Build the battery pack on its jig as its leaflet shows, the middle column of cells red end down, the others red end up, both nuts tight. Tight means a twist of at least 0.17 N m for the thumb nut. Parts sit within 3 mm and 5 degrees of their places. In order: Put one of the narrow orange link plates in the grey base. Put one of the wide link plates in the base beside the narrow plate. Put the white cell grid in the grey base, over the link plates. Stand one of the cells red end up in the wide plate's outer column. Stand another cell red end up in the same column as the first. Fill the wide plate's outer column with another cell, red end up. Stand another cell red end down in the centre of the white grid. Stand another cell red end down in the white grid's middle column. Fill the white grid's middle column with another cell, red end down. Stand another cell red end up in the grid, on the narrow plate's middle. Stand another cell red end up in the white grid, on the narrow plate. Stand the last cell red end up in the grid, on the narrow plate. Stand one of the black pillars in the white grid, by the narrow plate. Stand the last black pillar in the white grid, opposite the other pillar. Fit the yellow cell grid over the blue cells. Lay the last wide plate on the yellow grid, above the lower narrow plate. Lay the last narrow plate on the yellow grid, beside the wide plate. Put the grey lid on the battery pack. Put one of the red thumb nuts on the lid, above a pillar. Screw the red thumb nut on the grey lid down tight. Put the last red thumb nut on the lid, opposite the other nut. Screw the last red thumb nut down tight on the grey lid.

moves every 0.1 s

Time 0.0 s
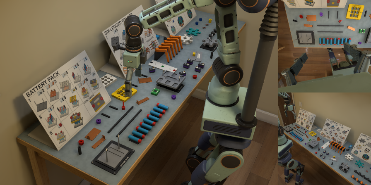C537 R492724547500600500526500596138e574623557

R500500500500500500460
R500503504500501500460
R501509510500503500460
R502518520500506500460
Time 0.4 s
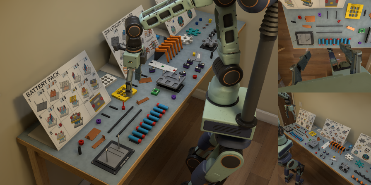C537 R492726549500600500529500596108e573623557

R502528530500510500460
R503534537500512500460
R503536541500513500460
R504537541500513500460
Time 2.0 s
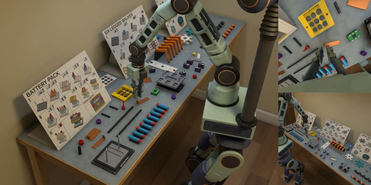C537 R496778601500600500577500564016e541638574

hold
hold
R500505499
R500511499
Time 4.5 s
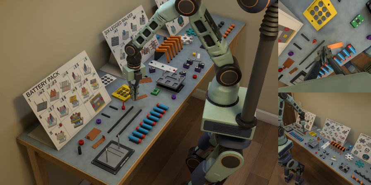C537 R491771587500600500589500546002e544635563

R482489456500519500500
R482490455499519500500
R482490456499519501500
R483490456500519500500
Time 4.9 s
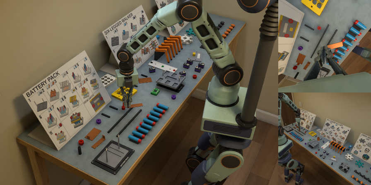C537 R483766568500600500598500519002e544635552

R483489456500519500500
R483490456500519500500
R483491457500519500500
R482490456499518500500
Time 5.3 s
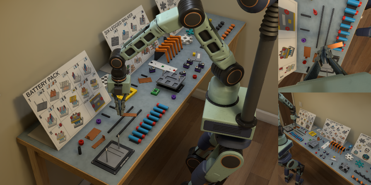C537 R476762549501600500600499490002e544637542

R482490456499518500500
R483490456500519501500
R484492457500519501500
R484494459500518500500
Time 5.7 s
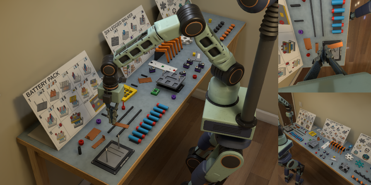C537 R468758529500600500593500463002e543641532

R486504468499514500500
R491516477499509500500
R495529488499505501500
R498539495500502501500
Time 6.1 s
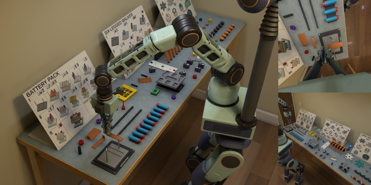C537 R464764519501600500586499449002e538648525

R499541500
R500538501
R501529501
R501518500
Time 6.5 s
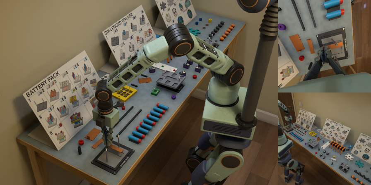C537 R464780519501600500586499449002e532655523

R500508500
hold
hold
hold
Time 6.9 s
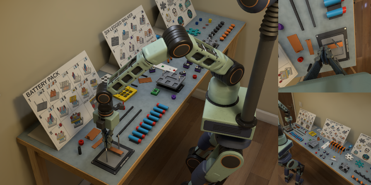C537 R464782519500600500586500449002e531656523

R500500501498500502500
R501501501496500504500
R502501502493501507500
R501502503492501508500
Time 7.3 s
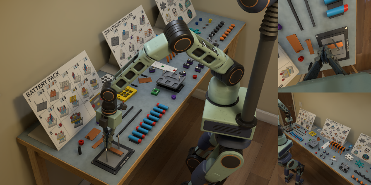C537 R464783519492599492585503448002e532652527

R501502503494500506500
R501503501
R501503500501500499500
R502502499502500497500
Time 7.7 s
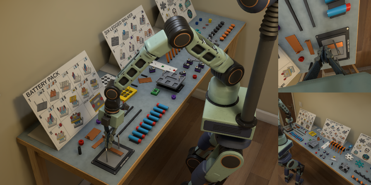C537 R465784520490599490585503448002e532650530

R501502499505500495500
R499502499507500493500
R498502498506500493500
R498502499505500496500
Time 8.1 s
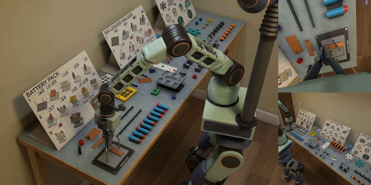C537 R464785519499600498586500448002e531655524

R499502500503500498500
hold
R499501500
hold
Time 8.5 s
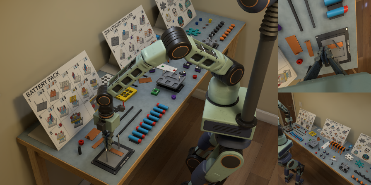C537 R464785519500600500586500448002e530657522

hold
hold
R500500500500500500510
R500500500500500500506
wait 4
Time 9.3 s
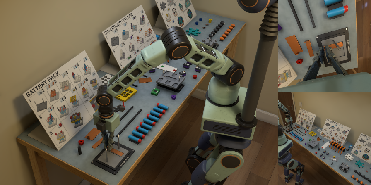C537 R464785519500600500586500448012e530657523

hold
hold
R500495500
R500485500
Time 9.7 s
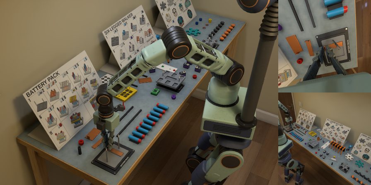C537 R464784519500600500586500448012e530657523

R501471500
R501458500
R500450500
R499450500500499500500
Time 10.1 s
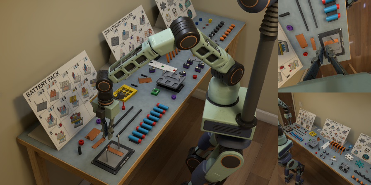C537 R464765519500600500586500449012e537649525

R498458502500496499504
R496472503500491499500
R492488505500487499500
R490501506500483500500
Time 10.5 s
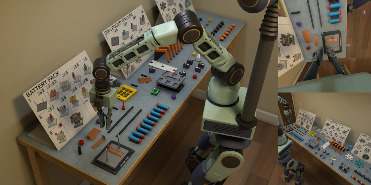C537 R462755521500600499593499463016e540644528

R490509507500481500500
R490510508500481500500
R490510508500481500500
R490509507500481500500
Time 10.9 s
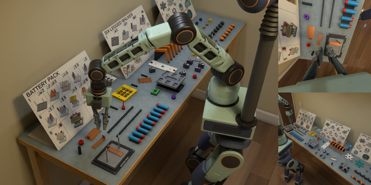C537 R457759524501600500600499491016e535647531

R489509507500480500500
R489510507500480501500
R490510508500481501500
R490509507500481500500
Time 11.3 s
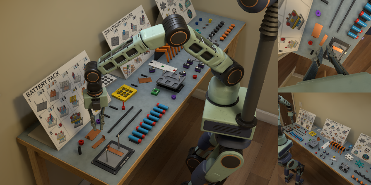C537 R453763527500600500598500521016e530651534

R489509507500481500500
R489509507500481500500
R490510507500481500500
R489509508500481501500
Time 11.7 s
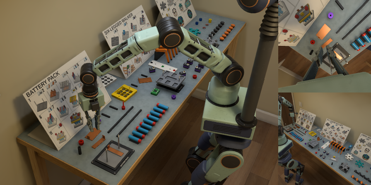C537 R448767530501600500588499548016e525655538

R489510507500480501500
R489509507500481500500
R490509508500481500500
R490509507499481500500
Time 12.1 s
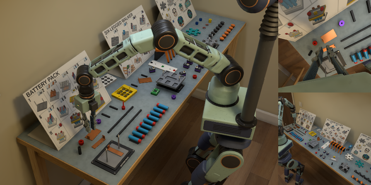C537 R443771533501600500570500572016e521659541

R490510507500482501500
R491513506500483500500
R493513505500486500500
R495512504500491500500
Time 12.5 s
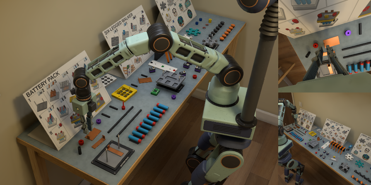C537 R440777536501600500551500586016e516664545

R497507502500496501500
R499503500
hold
R501500500500500500500
hold
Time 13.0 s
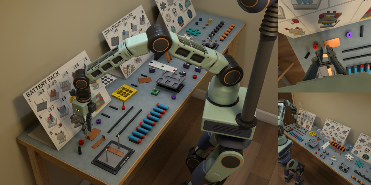C537 R439778536500600500549500587016e516665545

R500503500
R500508500
R500515500
R500520500
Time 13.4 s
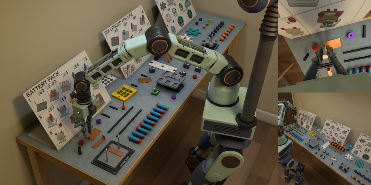C537 R439783536500600500549500587016e515667545

R500519499
R500513499
R500507500
hold
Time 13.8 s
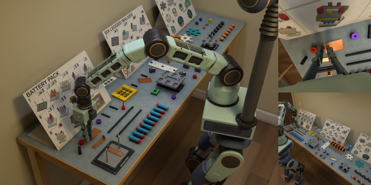C537 R439788536500600500549500587016e513670545

hold
R500499500500500500484
hold
hold
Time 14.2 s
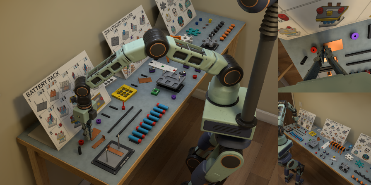C537 R439788536500600500549500587003e513670545

hold
hold
hold
R501491500
R501480499
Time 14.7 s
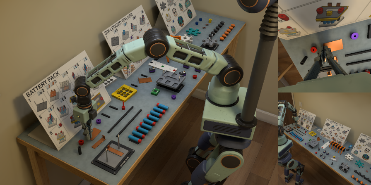C537 R440786536500600500549500587002e513669545

R501469498500503500500
R502465497500506500500
R505470495500510499500
R507478492500515499500
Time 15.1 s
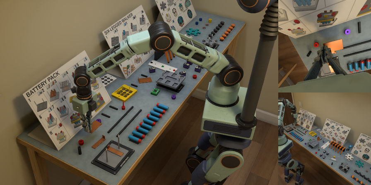C537 R441773535500600499557500582002e518662544

R508485491500518500500
R509486489500519500500
R508487490500519500500
R508487490500519499500
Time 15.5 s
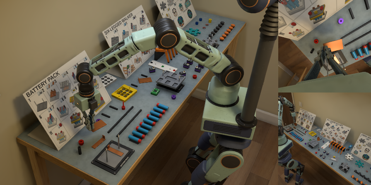C537 R444766530500600499578501563002e523657540

R508487490500519499500
R509487489500520500500
R509487489501520500500
R509488490501519499500e510494487
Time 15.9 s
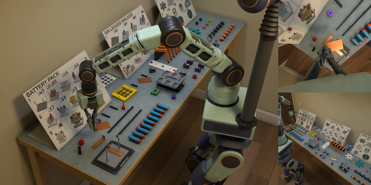C537 R448761526500600500593500537002e527653536

R508490490500519499500e510495488
R508493490500519500500
R509495490500519500500
R509496489500519500500
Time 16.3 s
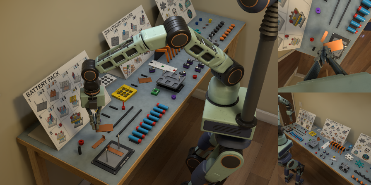C537 R452757521500600500600500509002e531651531

R508497489500519500500
R508497490500520500500
R509497489500520500500
R509498490500519499500
